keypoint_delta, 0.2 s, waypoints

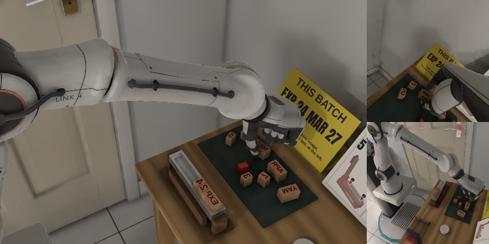R 185 736 658, 0 100 0, 79 0 61, 6, tips 21 47 176, 23 86 178, 10 64 89, -14 60 79, -31 59 72. Base. Camera 1528, 0 71 71, 100 0 0

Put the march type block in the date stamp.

R500475500504499503495499495t501509498i501490497m500500500r500500499l501500500 B500500500
